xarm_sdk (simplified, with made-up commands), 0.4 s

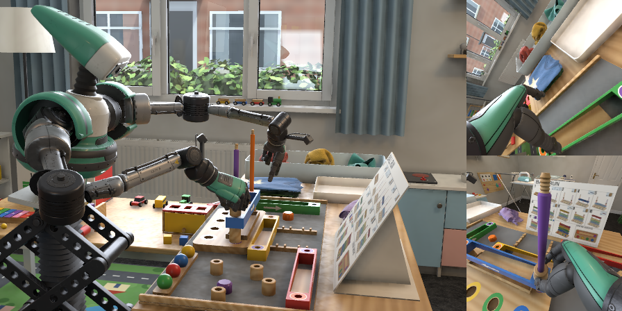R 523 -100 131, 2 54 -84, 100 -1 2, 17, tips 15 25 124, 15 68 126, 7 45 63, -10 43 56, -22 42 51. L 588 341 125, -24 1 -97, -4 -100 0, 96, tips 15 11 123, 24 -103 125, 6 -104 126, -10 -40 67, -21 -39 60. Base. Camera 731 -1541 549, -14 97 -19, 99 15 1
right.set_servo_cartesian([523.4, -99.9, 131.3, 178.8, -33.0, 90.4])
right.set_gripper_position(149)
right.move_thumb(15.4, 24.7, 124.5)
right.move_index(15.3, 67.9, 125.6)
right.move_middle(6.9, 45.1, 62.9)
right.move_ring(-9.7, 42.9, 56.1)
right.move_little(-21.9, 41.7, 50.8)
left.set_servo_cartesian([588.3, 341.2, 124.7, -179.9, 14.0, -2.5])
left.set_gripper_position(850)
left.move_thumb(15.4, 10.5, 123.3)
left.move_index(23.7, -103.1, 125.2)
left.move_middle(6.3, -104.1, 125.6)
left.move_ring(-10.1, -40.4, 66.5)
left.move_little(-21.0, -38.9, 60.0)
base.move(0.0, 0.0, 0.0)

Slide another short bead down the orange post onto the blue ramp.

right.set_servo_cartesian([530.3, -147.8, 139.7, 178.9, -32.9, 92.2])
right.set_gripper_position(258)
right.move_thumb(15.4, 16.3, 124.5)
right.move_index(15.2, 76.6, 125.7)
right.move_middle(6.4, 44.4, 69.4)
right.move_ring(-9.7, 41.3, 61.9)
right.move_little(-21.4, 40.0, 55.7)
left.set_servo_cartesian([587.9, 337.0, 101.4, -180.0, 14.0, -2.6])
left.move_thumb(15.5, 10.3, 123.7)
left.move_index(23.7, -104.6, 125.5)
left.move_middle(6.3, -104.3, 125.6)
left.move_ring(-10.2, -40.3, 67.0)
left.move_little(-20.7, -38.9, 60.0)
base.move(0.1, 0.0, 0.0)
